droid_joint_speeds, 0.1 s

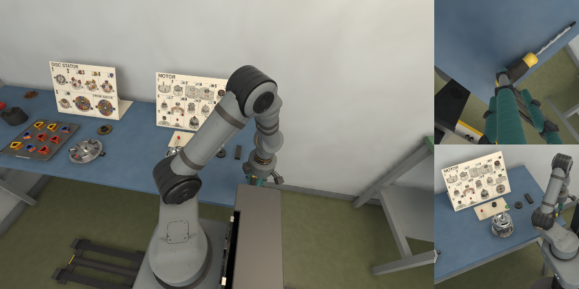R joints 73 67 39 124 -5 19 -145, -134 -350 57, -1 -1 -100, 0 -100 1, 56. Torso joints 855. Base. Camera -46 93 816, 12 -64 -76, -98 -18 0

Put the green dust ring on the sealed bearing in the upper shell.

[-0.37, -0.18, -0.04, -0.10, -0.06, 0.16, 0.87, 0.68, 0.000, 0.000, 0.000, 0.00]
